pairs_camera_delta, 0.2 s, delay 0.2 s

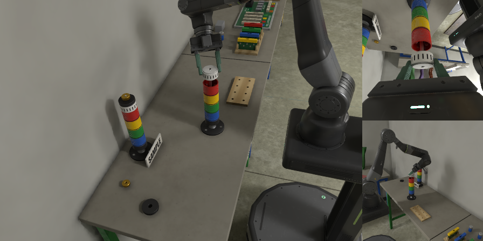R 103 -180 1081, 15 99 -1, 99 -15 2, 57. Base. Camera 911, -10 -72 -69

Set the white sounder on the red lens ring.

position x=+1 y=+5 z=+5 rotation rx=+0.0 ry=+0.0 rz=+0.1 grip=-10 | base forward=+0 left=+0 turn_left=+0.0
